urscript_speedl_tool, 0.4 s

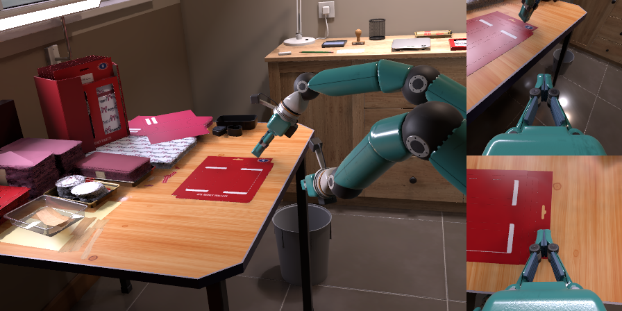R 18 536 1359, -61 78 15, 24 0 97, 0. L 131 567 1179, -25 41 88, 96 -1 28, 0. Camera 563, -4 37 93, 100 10 0

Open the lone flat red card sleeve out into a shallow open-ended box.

speedl(in_tool([-0.026, -0.001, 0.027, 0.00, 0.00, 0.00]), a=5) # right
rq_move(254) # right
speedl(in_tool([0.009, -0.003, 0.068, 0.00, 0.00, 0.00]), a=5) # left
rq_move(255) # left
